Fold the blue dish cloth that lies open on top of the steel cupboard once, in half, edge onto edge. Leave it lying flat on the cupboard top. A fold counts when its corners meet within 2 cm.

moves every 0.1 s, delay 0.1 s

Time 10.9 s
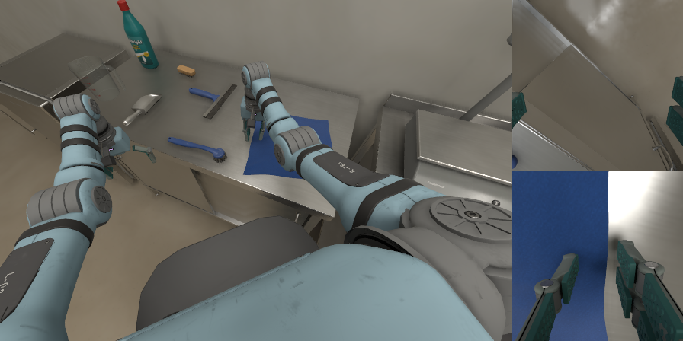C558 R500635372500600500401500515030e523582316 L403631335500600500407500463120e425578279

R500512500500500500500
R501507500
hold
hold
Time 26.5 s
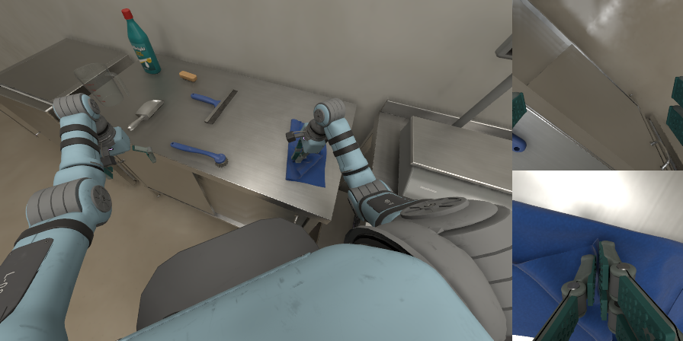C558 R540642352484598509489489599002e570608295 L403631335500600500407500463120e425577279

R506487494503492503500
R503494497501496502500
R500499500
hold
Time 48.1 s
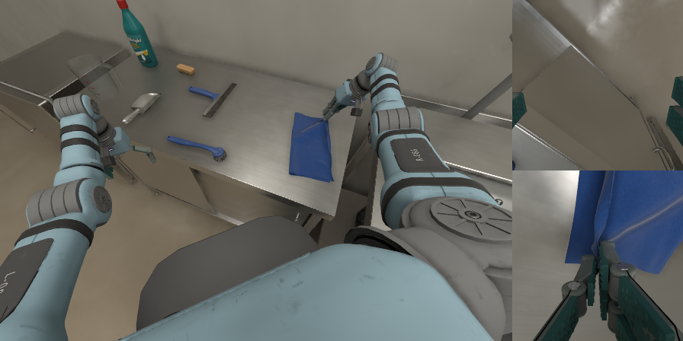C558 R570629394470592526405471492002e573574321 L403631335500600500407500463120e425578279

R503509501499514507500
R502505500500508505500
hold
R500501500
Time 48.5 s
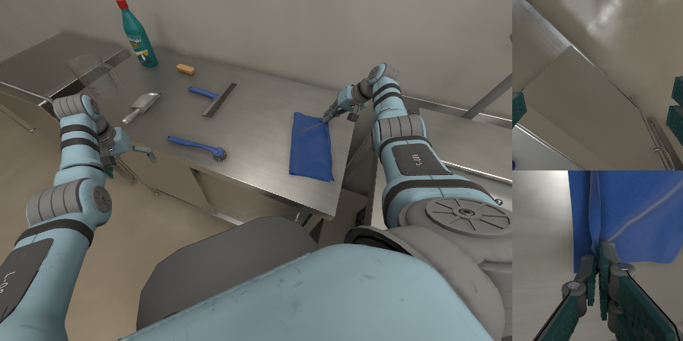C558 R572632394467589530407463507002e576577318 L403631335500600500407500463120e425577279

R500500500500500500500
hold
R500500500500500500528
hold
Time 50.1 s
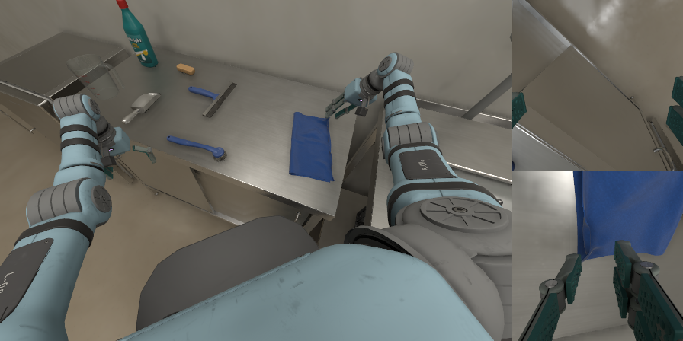C558 R574622389469590530407465508030e581579314 L403631335500600500407500463120e425577279

hold
hold
R499500500
hold
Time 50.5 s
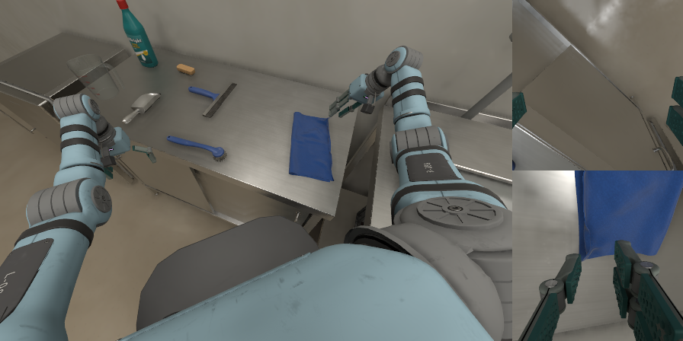C558 R575619387469591528407465508030e585580312 L403631335500600500407500463120e425577279

hold
hold
hold
hold
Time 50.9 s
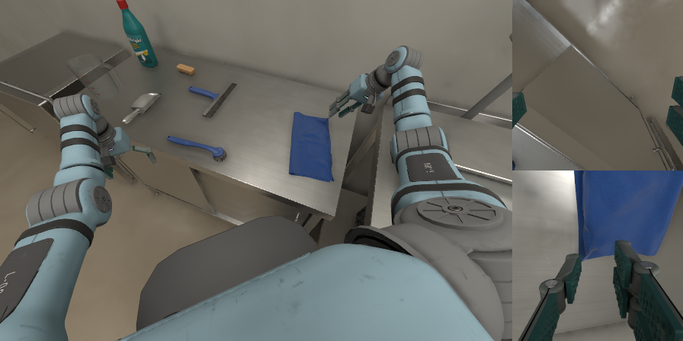C558 R575619387469591528407465508030e585580312 L403631335500600500407500463120e425577279

hold
hold
R500495497501496497500
R500490495501491494500
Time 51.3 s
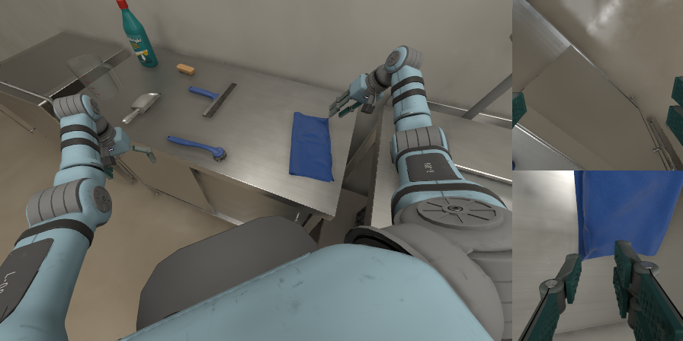C558 R575618386469591528406466508030e585580312 L403631335500600500407500463120e425577279

R500488493503483491500
R499487490506474489500
R498487487506470489500
R498487485505470489500
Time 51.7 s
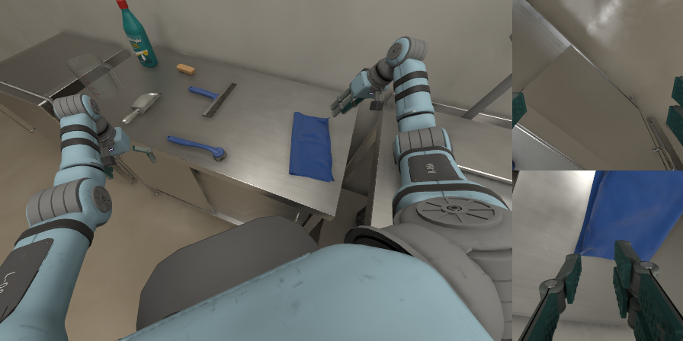C558 R575612382475593526406482472030e587579311 L403631335500600500407500463120e425577279

R498486483506469489500
R497486481505470490500
R497487481504470490500
R497488482505468490500
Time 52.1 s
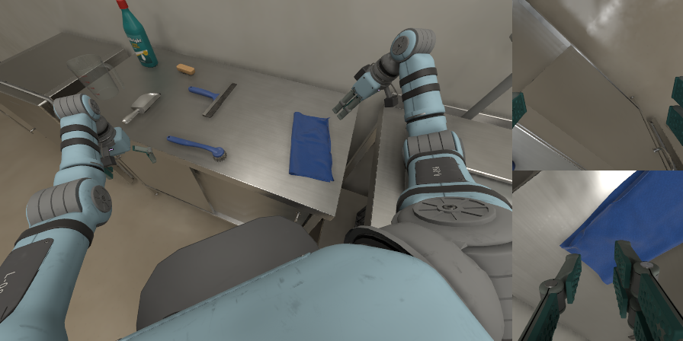C558 R574607375479595524423499436030e590579308 L403631335500600500407500463120e425577279

R497489484505468490500
R497491486504469491500
R497493487503469491500
R498494490503471492500
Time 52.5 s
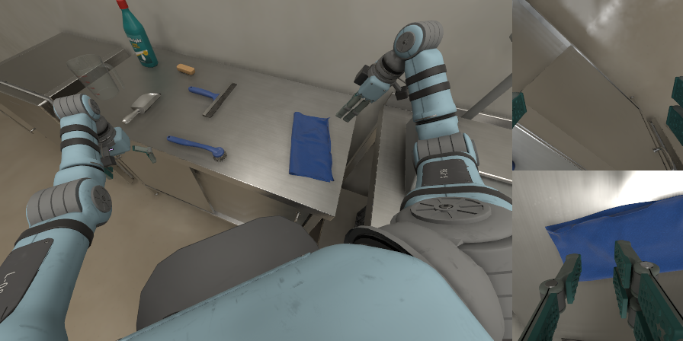C558 R572602368483596522468516407030e595578306 L403631335500600500407500463120e425577279

R499496494502482495500
hold
hold
hold
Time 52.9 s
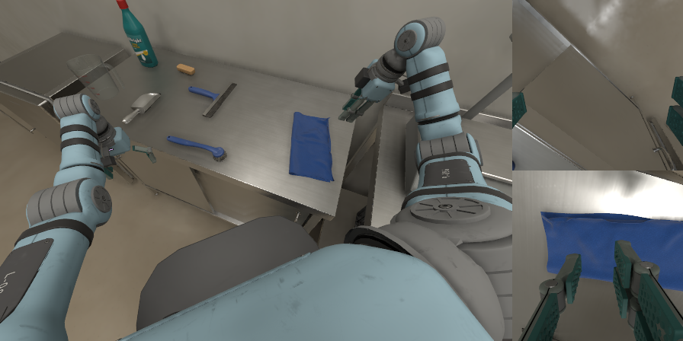C558 R572601367484596521484519403030e595578305 L403631335500600500407500463120e425577279

R500503505500504501496
R500507511499510501500
R500510515498519503500
R500513517497528504500
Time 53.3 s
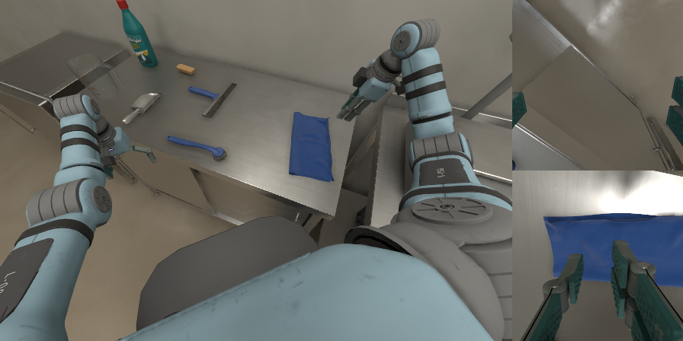C558 R572604371485596522469516406026e591579308 L403631335500600500407500463120e425578279

R500516520496532505500
R500517522497532505500
R500519524497533505500
R501520524497533505500
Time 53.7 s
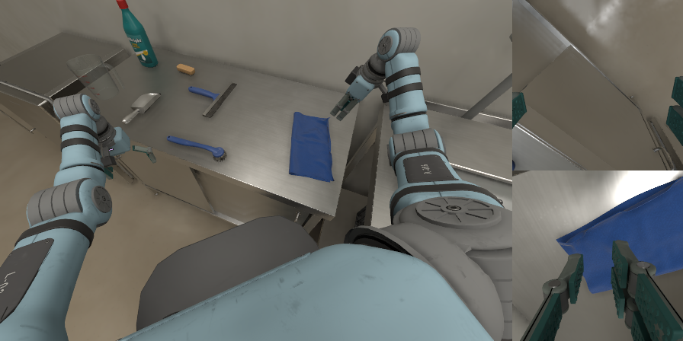C558 R572612380487597521428506431026e582581313 L403631335500600500407500463120e425578279

R501520523497533504500
R500519521498533504500
R500517519499533504500
R501515516499533504500
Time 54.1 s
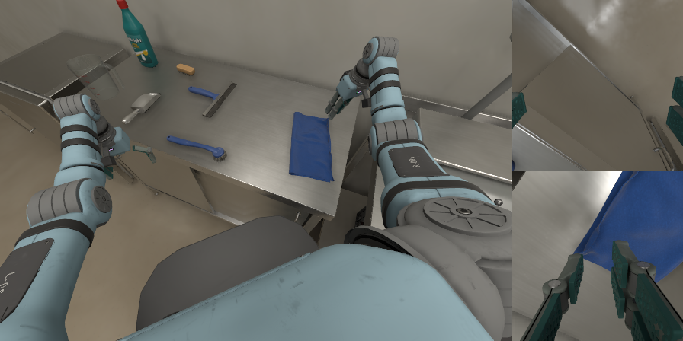C558 R572620388490597521406497467026e575580317 L403631335500600500407500463120e425578279

R500514512499533505500
R500512510499531505500
R500507506499519502500
R501502502500507500500
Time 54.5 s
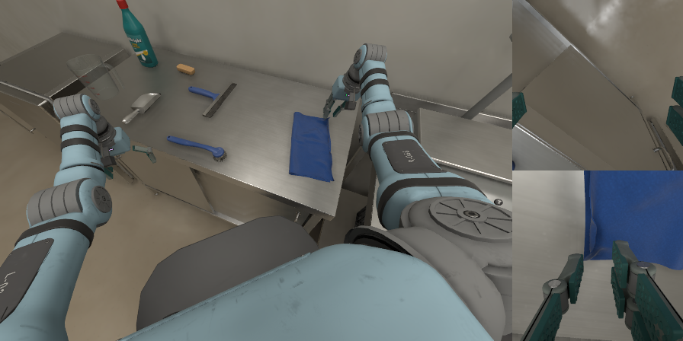C558 R572625393493597522401490511026e569577321 L403631335500600500407500463120e425578279

hold
hold
R500511500500501499500
R500521500500502498500
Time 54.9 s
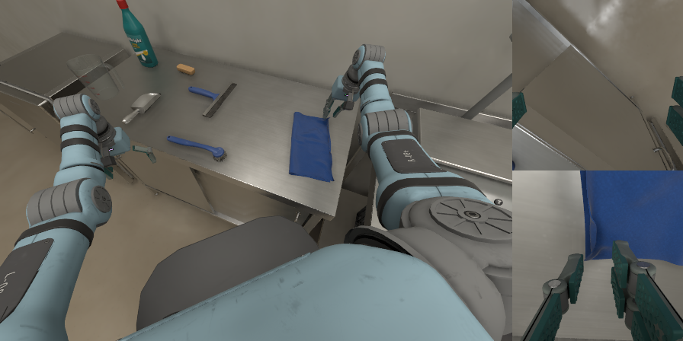C558 R572628393494597522401491514026e568577321 L403631335500600500407500463120e425577279

R499518500500501498500
R500511500
R500506500
R500505500
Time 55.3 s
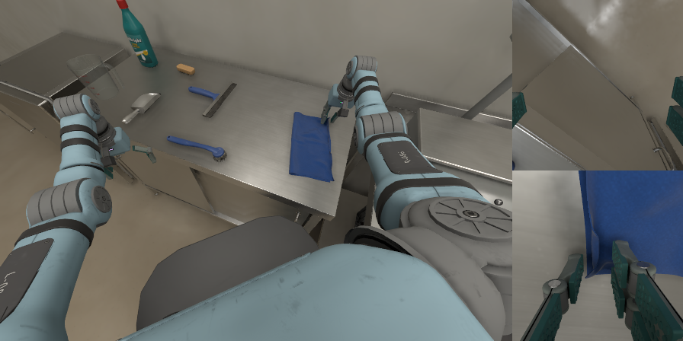C558 R572633393496598522401493515026e567578321 L403631335500600500407500463120e425577279

hold
hold
hold
R500500499500500500474
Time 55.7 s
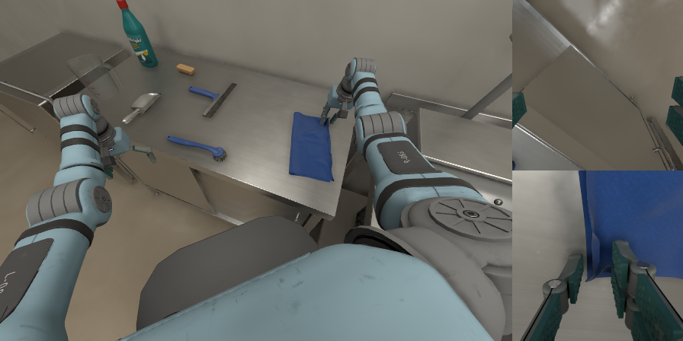C558 R572634393496597522401493515026e567578321 L403631335500600500407500463120e425577279

hold
hold
hold
hold
